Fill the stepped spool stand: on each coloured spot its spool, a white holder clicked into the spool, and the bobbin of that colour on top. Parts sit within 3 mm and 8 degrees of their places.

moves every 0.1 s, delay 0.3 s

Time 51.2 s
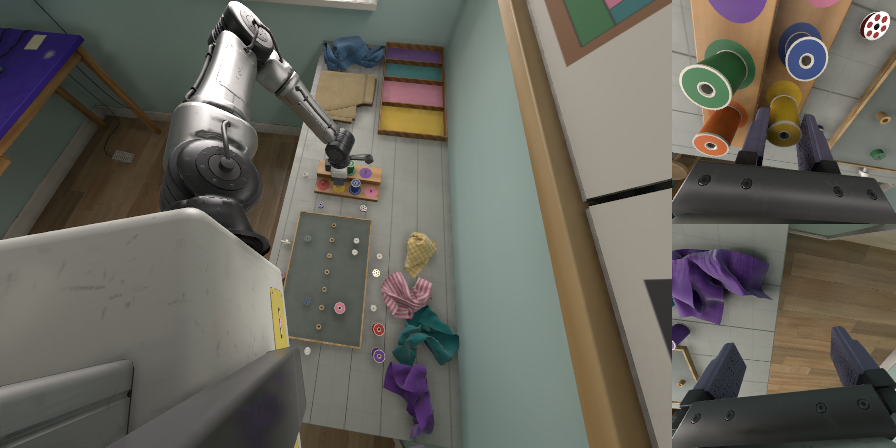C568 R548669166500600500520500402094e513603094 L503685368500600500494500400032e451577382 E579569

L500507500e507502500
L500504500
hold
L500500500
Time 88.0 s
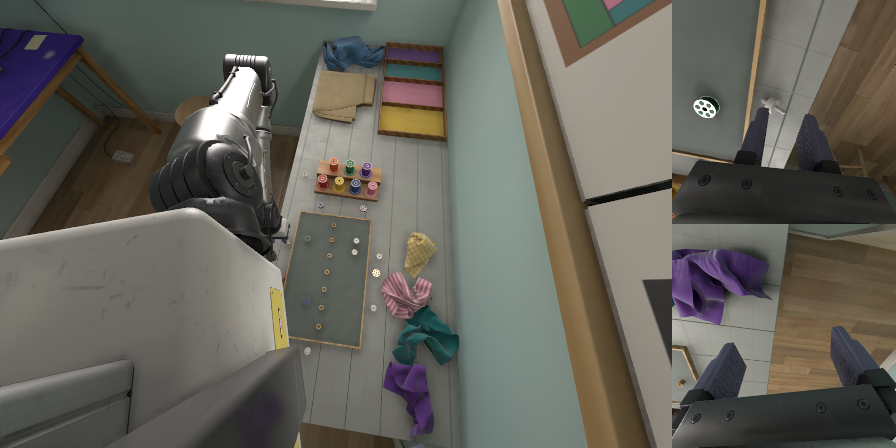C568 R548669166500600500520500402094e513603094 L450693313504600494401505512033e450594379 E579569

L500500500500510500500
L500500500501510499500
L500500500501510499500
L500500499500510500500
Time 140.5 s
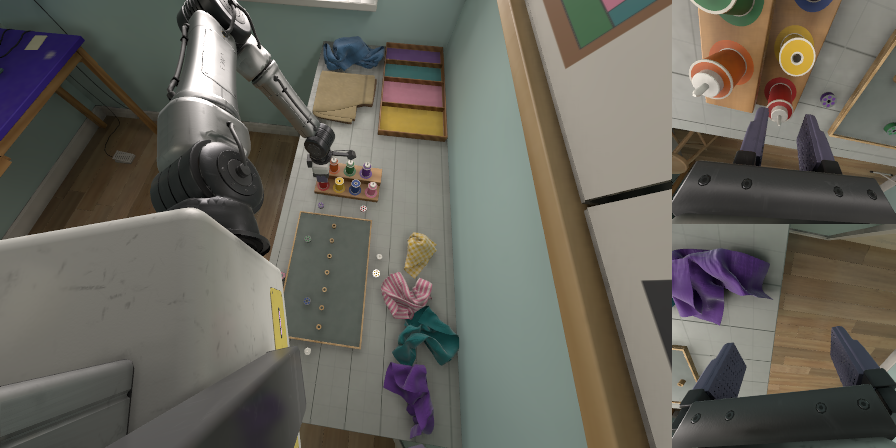C568 R550670166500600500521500402094e516603095 L490678368500600500495500400034e442567382 E579569

L534500452
L534501453e531533499
L534503453e538534496
L535504452
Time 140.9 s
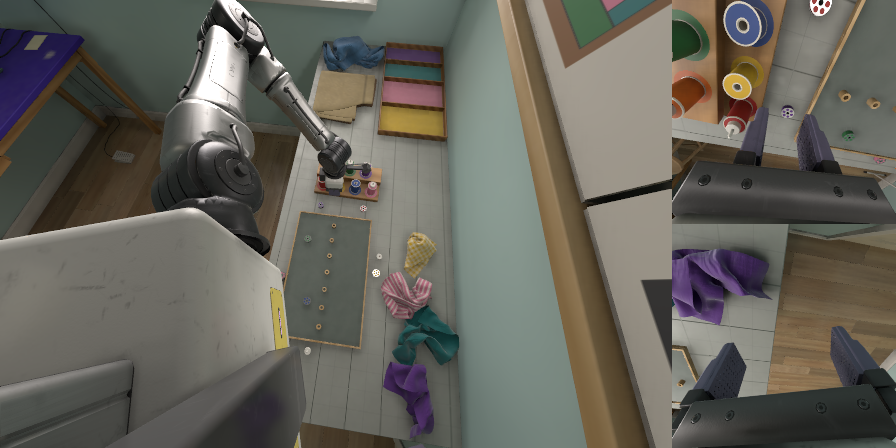C568 R550670166500600500521500402094e516603095 L503676349500600500495500400034e450578382 E579569

L533506452
L532507452
L533509453
L533511453
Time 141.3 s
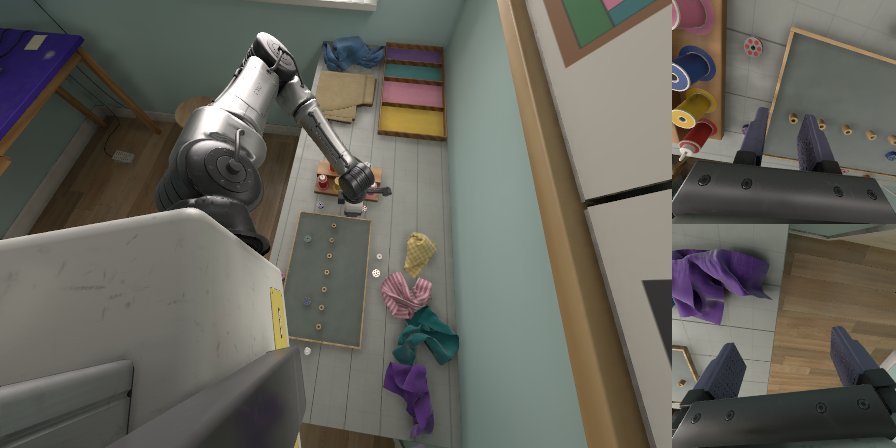C568 R548669166500600500520500402094e513603094 L517678329500600500494500400034e466593379 E579569

L532514454
L529519458e539530472
L525523464e534526472
L517521477
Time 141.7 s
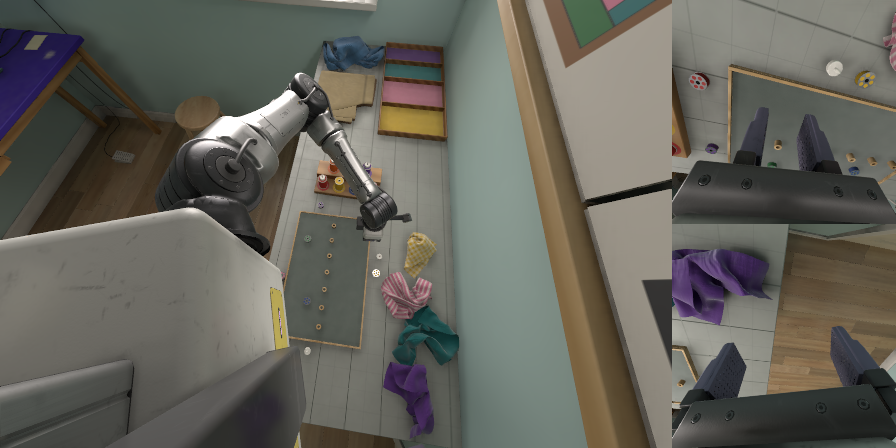C568 R548669166500600500520500402094e513603094 L530682309500600500494500400034e483608370 E579569

L507517489
L501510497
hold
L501500500
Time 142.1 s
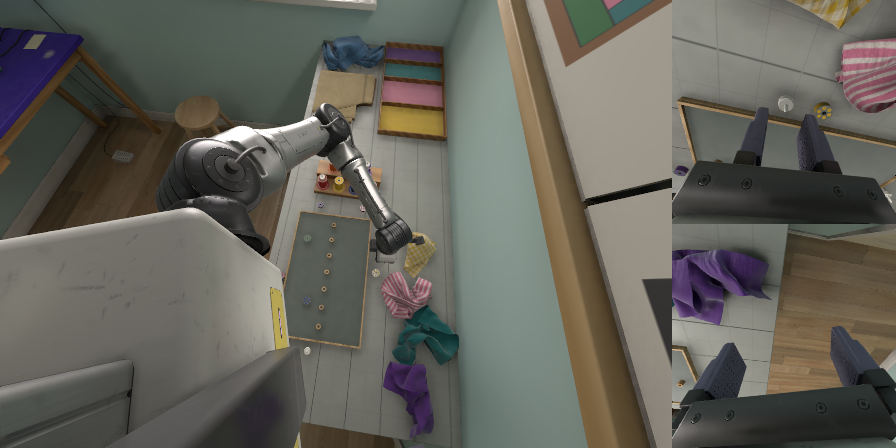C568 R548669166500600500520500402094e513603094 L538691298500600500494500400034e493617361 E579569

hold
hold
hold
L500506501
L500513501
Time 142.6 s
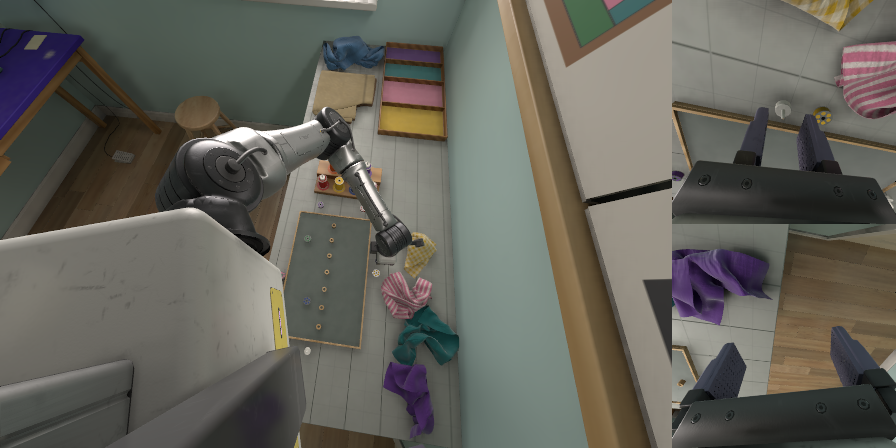C568 R548669166500600500520500402094e513603094 L538692298500600500494500400034e493617360 E579569

L500516501
L500515500500500500477
L500512500
L500508500
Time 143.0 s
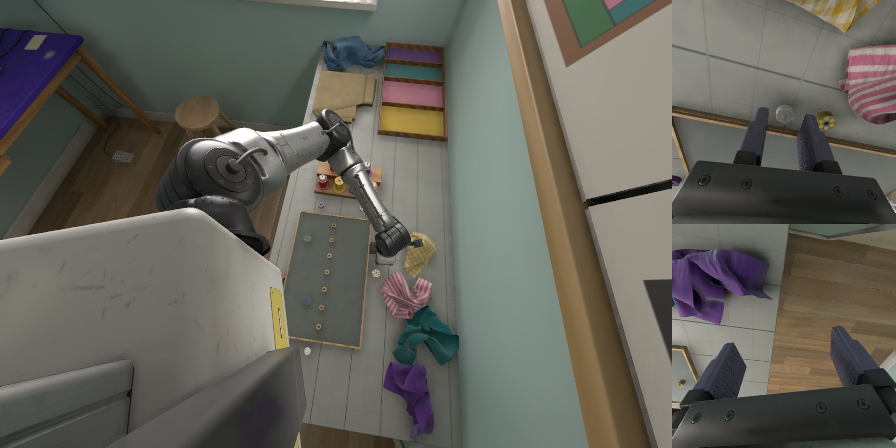C568 R548669166500600500520500402094e513603094 L538696298500600500494500400034e493619359 E579569

hold
L500501500
hold
hold
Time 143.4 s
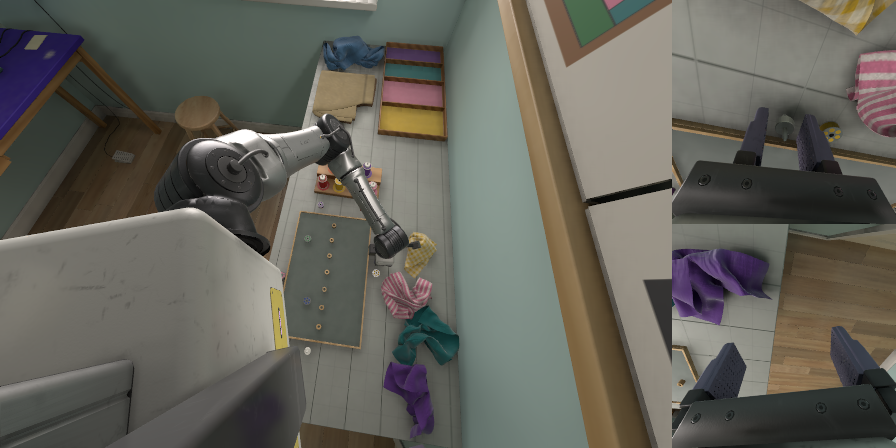C568 R548669166500600500520500402094e513603094 L538700298500600500494500400025e493621358 E579569

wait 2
L500494500500500500490
L499486501
L497477506
L495473512
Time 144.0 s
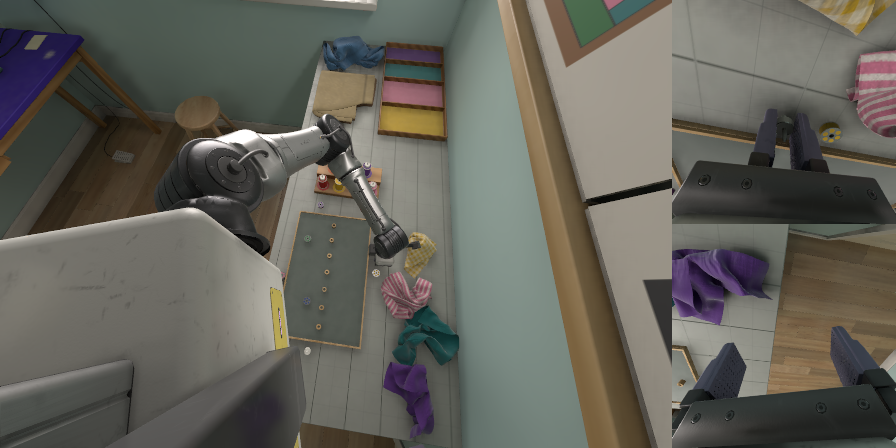C568 R548669166500600500520500402094e513603094 L538699298500600500494500400018e493620358 E579569

L494479513
L494488511
L497495505
L499498502
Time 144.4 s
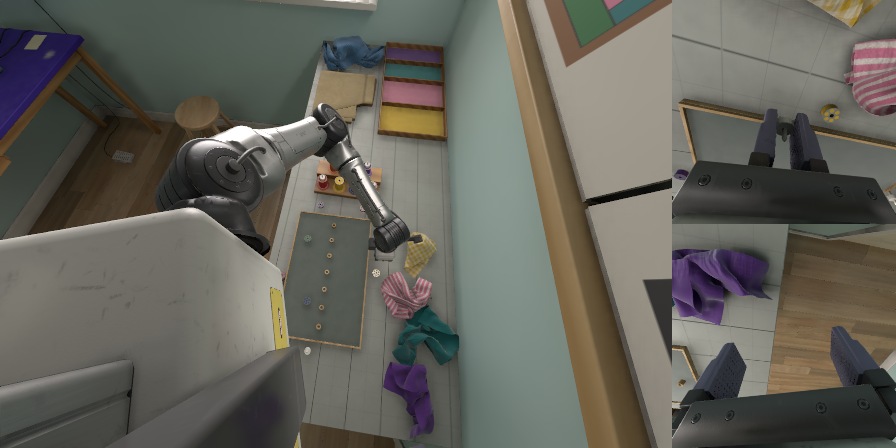C568 R548669166500600500520500402094e513603094 L536689302500600500494500400017e490615363 E579569

hold
hold
L497496505
L494492513
L487488527e482479518
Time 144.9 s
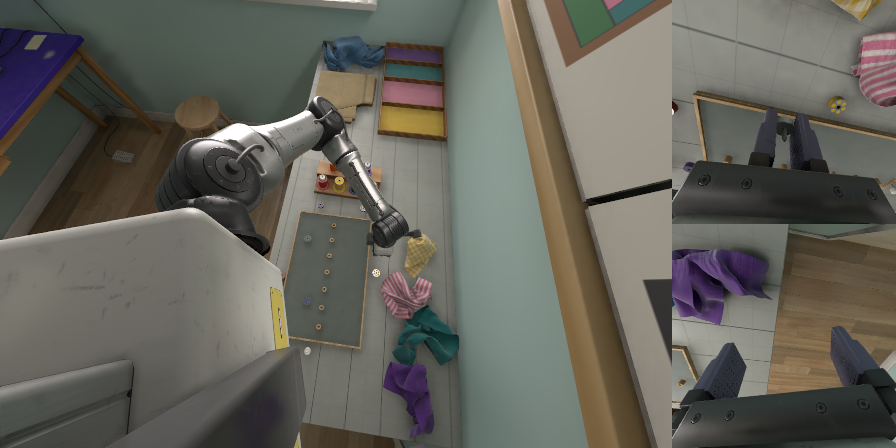C568 R548669166500600500520500402094e513603094 L535688304500600500494500400017e489614365 E579569

L481487539e472471524
L477488547e466468524
L475491548
L474492548
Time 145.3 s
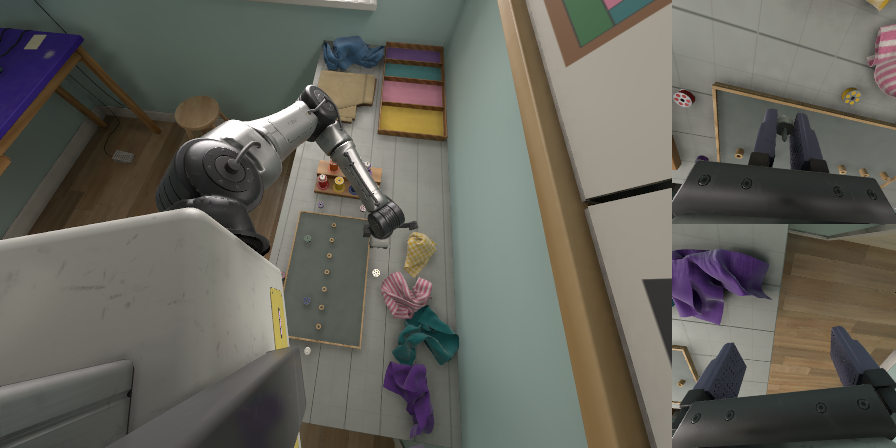C568 R548669166500600500520500402094e513603094 L530683314500600500494500400017e481606372 E579569

L475492548
L475493549
L476495549
L475496549
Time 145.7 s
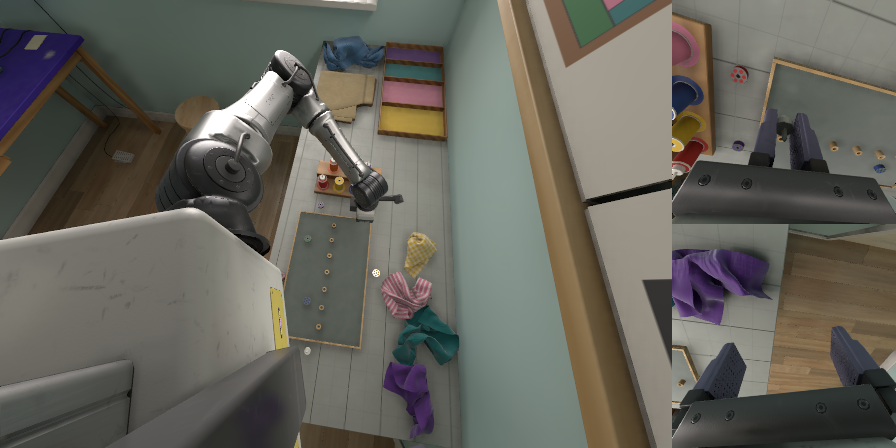C568 R548669166500600500520500402094e513603094 L520680334500600500494500400017e466592379 E579569

L476497549
L477500547
L479503541
L485506528
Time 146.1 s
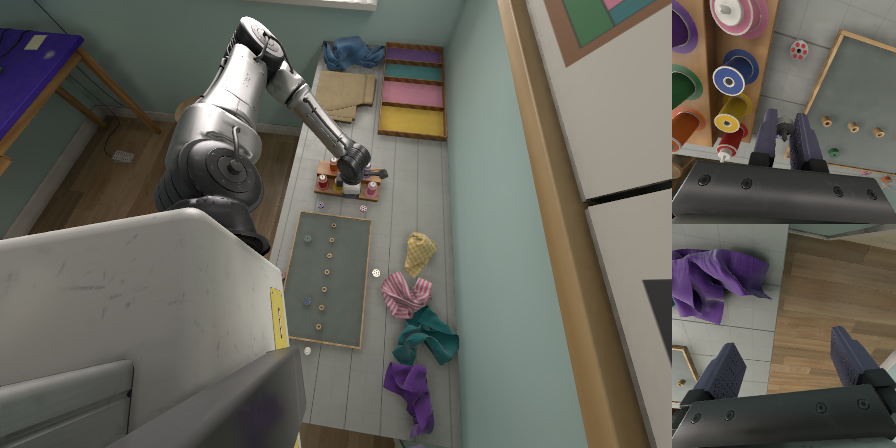C568 R548669166500600500520500402094e513603094 L510678355500600500494500400017e452580382 E579569

L492507516
L497505506
L499502502
hold
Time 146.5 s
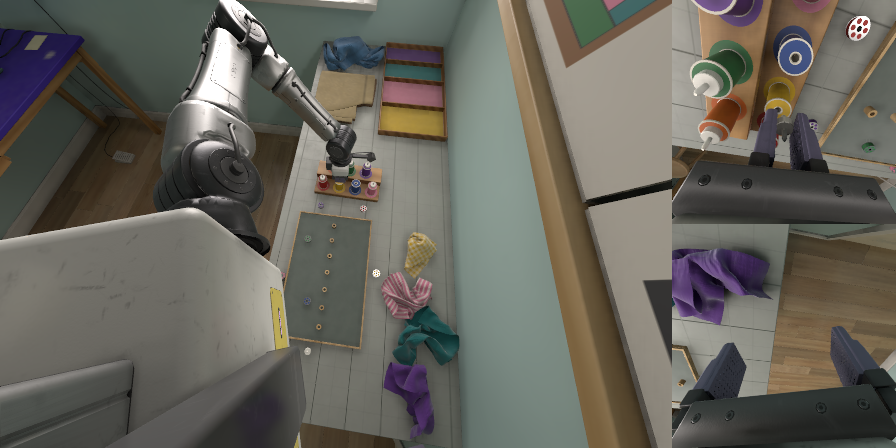C568 R548669166500600500520500402094e513603094 L503680368500600500494500400017e448575382 E579569

hold
L500504500
L500507500
L500509500
L500509500
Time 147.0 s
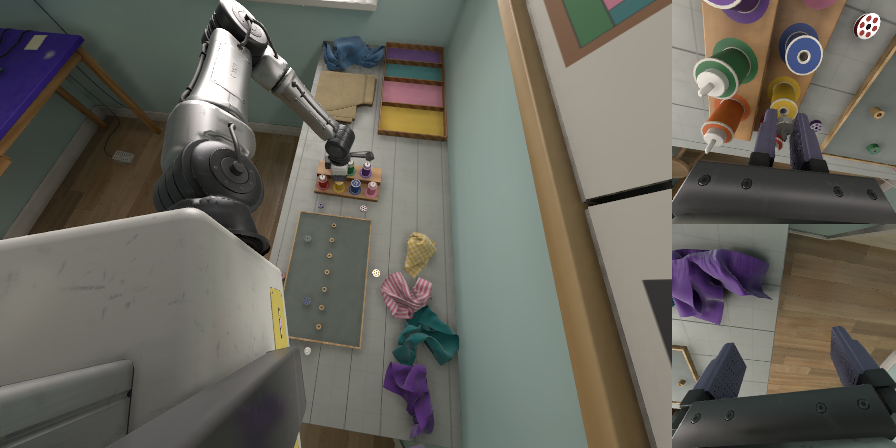C568 R548669166500600500520500402094e513603094 L503680368500600500494500400017e448576382 E579569

L500509500
L500509500
L500509500
L500509500
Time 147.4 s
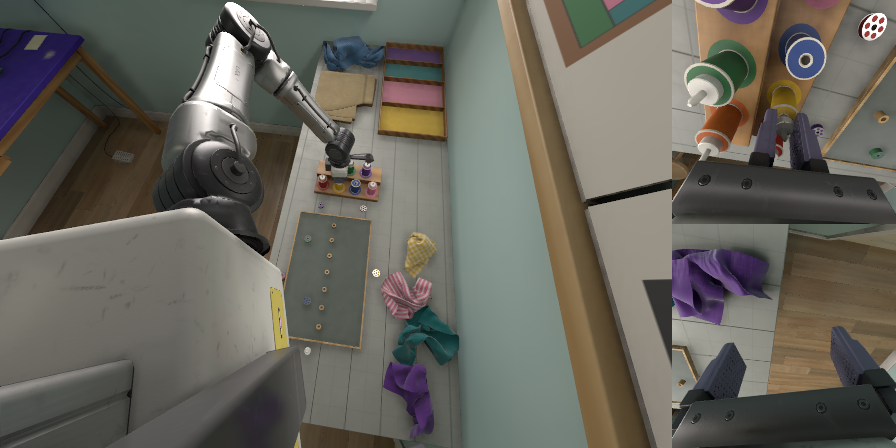C568 R548669166500600500520500402094e513603094 L503684368500600500494500400017e449578382 E579569

L500507500
L500505500
L500499500
L500493500
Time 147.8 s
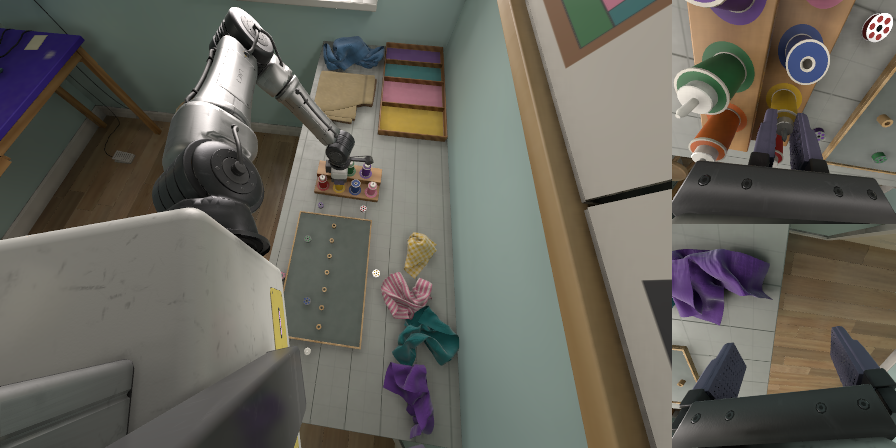C568 R548669166500600500520500402094e513603094 L503686369500600500494500400017e450579382 E579569

L500492500
hold
hold
hold
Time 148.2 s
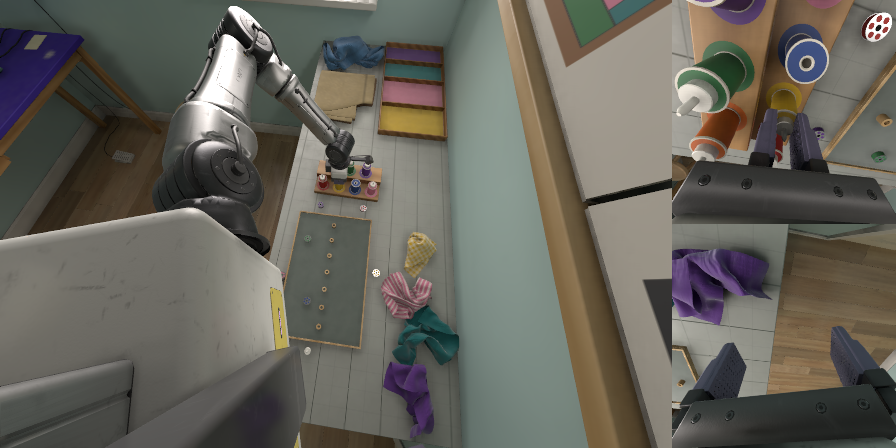C568 R548669166500600500520500402094e513603094 L503684368500600500494500400017e449578382 E579569

L500503500
L500507500500500500516
L500506500
hold
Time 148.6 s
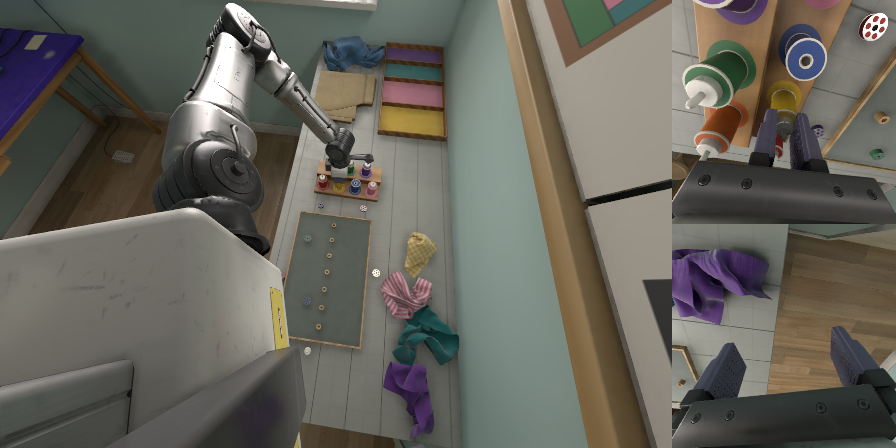C568 R548669166500600500520500402094e513603094 L503684369500600500494500400017e449578382 E579569

L500500500
hold
hold
hold
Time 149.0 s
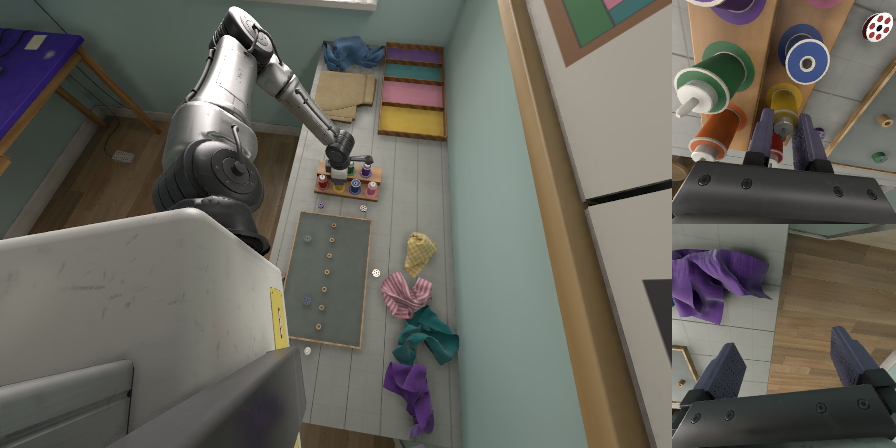C568 R548669166500600500520500402094e513603094 L503686368500600500494500400033e450579382 E579569

hold
L500492500
L500483499
L498479492500502500500
L496481480500504500500
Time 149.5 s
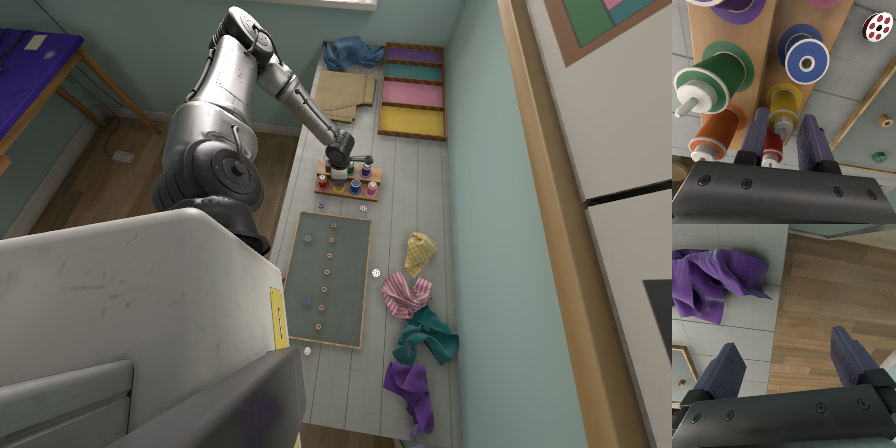C568 R548669166500600500520500402094e513603094 L503685368500600500494500400033e449578382 E579569

L494487463500506500500
L492493451500509500500
L491498444499511500500
L491499443499512500500
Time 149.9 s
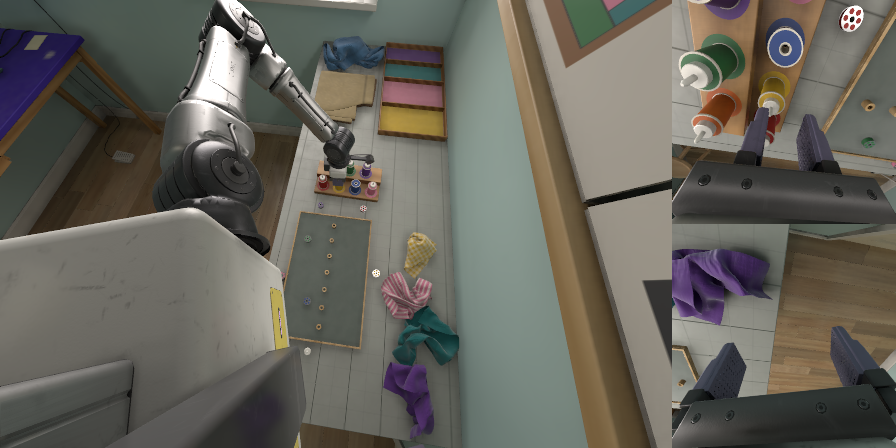C568 R548669166500600500520500402094e513603094 L501677360500600501489501401033e447574382 E579569

L491499444500513500500
L491500444500514500500e519525497
L490501443500515500500
L491501443500516500500
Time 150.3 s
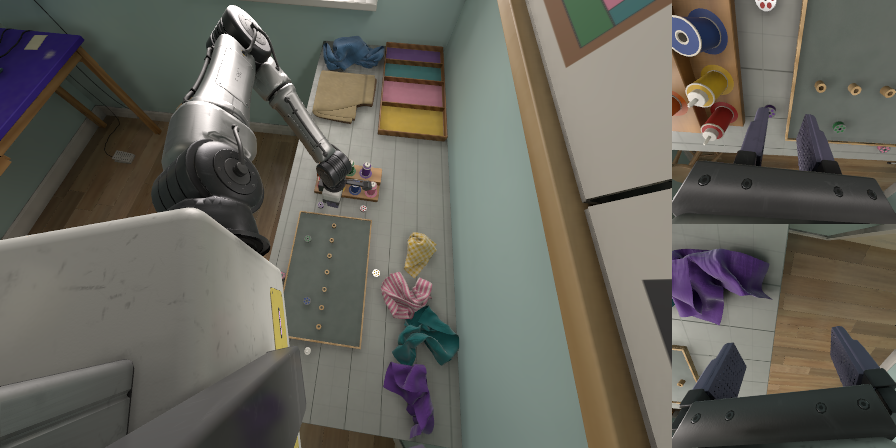C568 R548669166500600500520500402094e513603094 L498676337500600500471500404033e450581382 E579569

L490502444500516501500
L490502443500517501500
L491502444499517500500
L490502443499517500500e533549473
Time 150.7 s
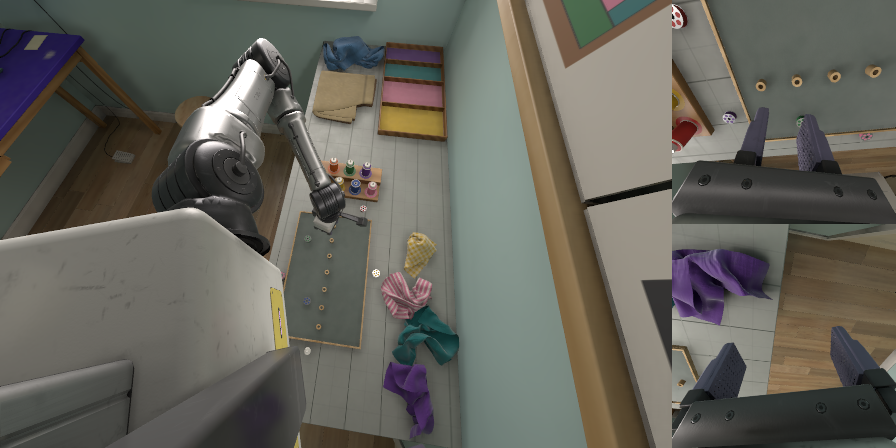C568 R550669166500600500521500402094e516603095 L494677313500600500451500413033e461596379 E579569

L490503444500517500500e535550467
L491503444500517500500e535549460
L491504443500517500500
L491505444500517500500
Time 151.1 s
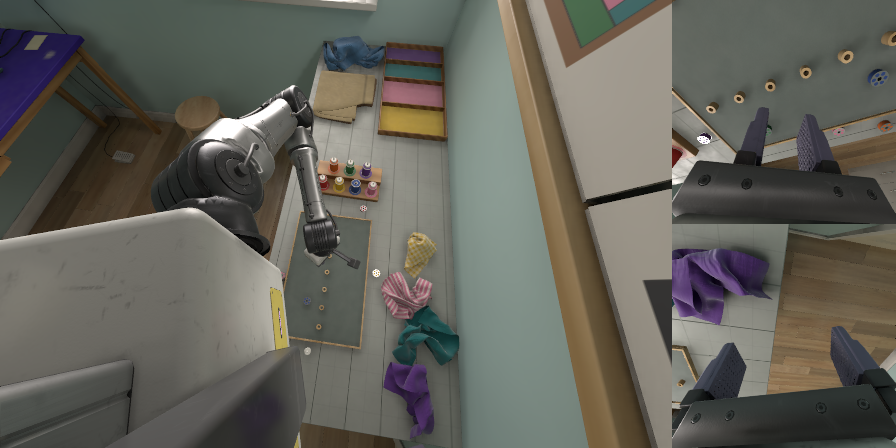C568 R548669166500600500520500402094e513603094 L489677286500600500428500431033e474616368 E579569

L490506444500516500500
L490506444500516501500
L490507444500515501500e523531441
L491508444500514500500
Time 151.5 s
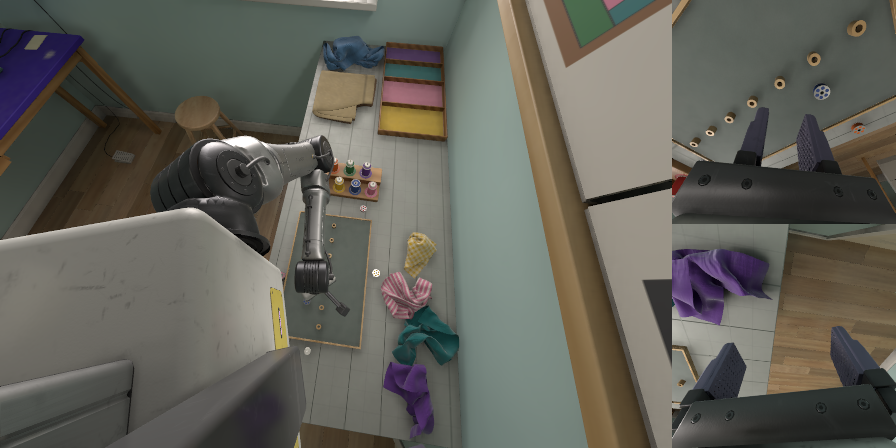C568 R548669166500600500520500402094e513603094 L485679265501600500415500447033e486635347 E579569

L491510444500513500500
L490511445500512500500
L491515449499511500500
L493517456499509500500
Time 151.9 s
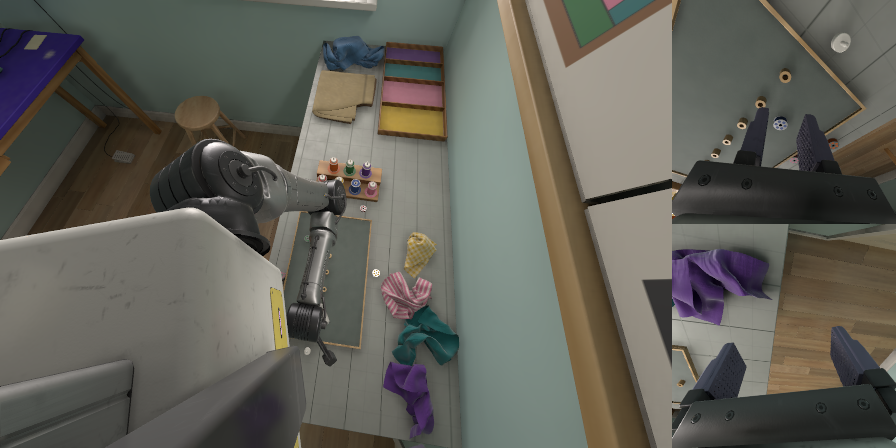C568 R548669166500600500520500402094e513603094 L481683241500600501406500467033e494647321 E579569

L495517471500506500500
L497514486500503500500
L499509496
hold
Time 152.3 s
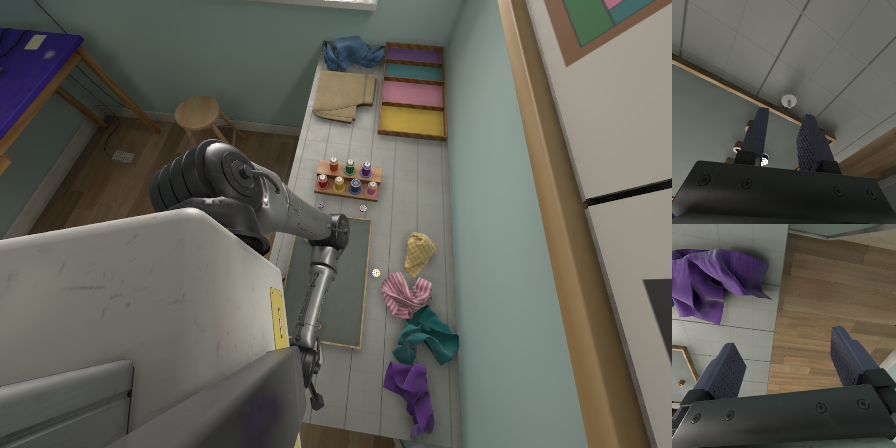C568 R548669166500600500520500402094e513603094 L478689223500600500402500479033e495652302 E579569

hold
hold
L501502503
L501504504e503498504
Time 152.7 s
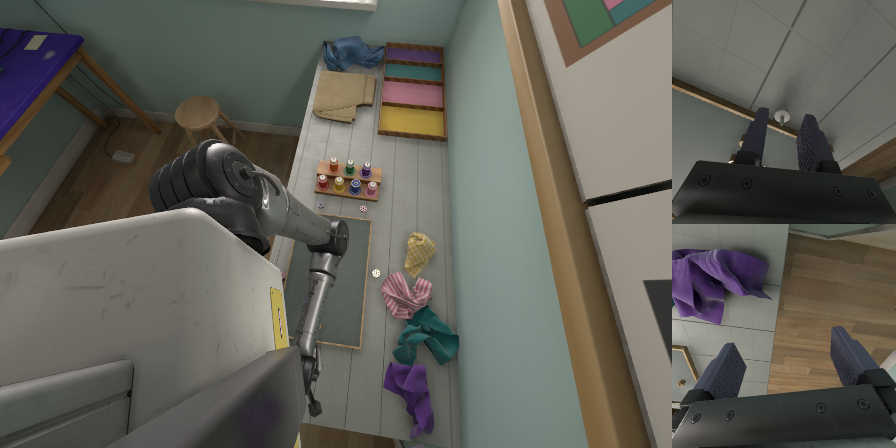C568 R548669166500600500520500402094e513603094 L478692222500600500402500480033e494652301 E579569

L500508504
L500511502
L499513501
L500514500500500500477
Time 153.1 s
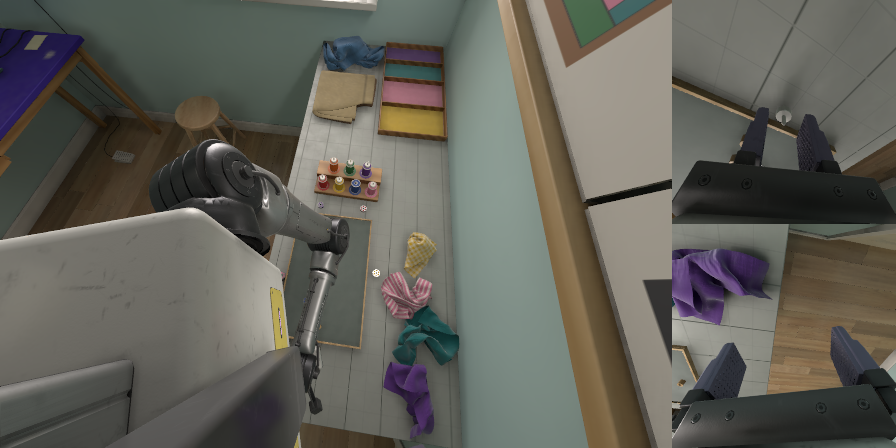C568 R548669166500600500520500402094e513603094 L478694223500600500402500480033e495652303 E579569

L500511500
L500508500
hold
hold
